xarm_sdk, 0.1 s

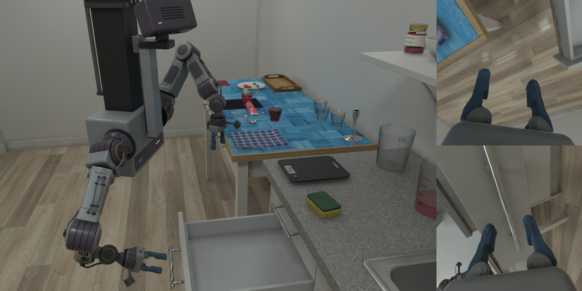R 192 -248 666, 87 35 -35, -32 -13 -94, 44. L 289 220 921, 0 0 -100, -35 -94 0, 58. Base. Camera 622 -1148 1546, -22 89 -41, 97 23 -1
right.set_servo_cartesian([191.9, -248.3, 665.9, -110.4, 0.0, -67.8])
right.set_gripper_position(519)
left.set_servo_cartesian([288.8, 220.5, 920.9, -179.9, 0.0, -20.2])
left.set_gripper_position(688)
base.move(0.0, 0.0, 0.0)

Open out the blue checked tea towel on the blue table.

right.set_servo_cartesian([191.7, -248.3, 666.9, -110.3, 0.0, -67.7])
left.set_servo_cartesian([288.8, 220.5, 921.9, -179.8, 0.0, -20.2])
base.move(-0.1, 0.2, 0.0)
